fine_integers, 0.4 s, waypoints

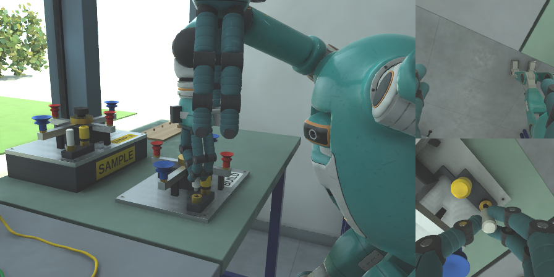R 430 183 906, -4 5 -100, -51 86 6, 2, tips 0 -10 145, 12 11 146, -12 8 146. L 392 465 1088, 0 0 -100, 0 -100 0, 126, tips 0 75 145, 12 -74 147, -12 -74 147. Base. Camera 390 827 1150, 3 -96 -26, -100 -4 3
43006,18272,90583,8191,-30000,-894,211,0,-965,14452,1151,1121,14644,-1151,791,14575,39209,46528,108804,31414,11,-1,12610,0,7514,14545,1151,-7407,14654,-1152,-7407,14654,0,0,0

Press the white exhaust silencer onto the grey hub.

42897,18257,90293,8191,-30006,-901,0,0,1073,13421,1151,-990,13631,-1152,-635,13942,39208,46533,108816,31413,12,2,12610,0,7514,14545,1152,-7407,14654,-1151,-7407,14654,-1,4,0
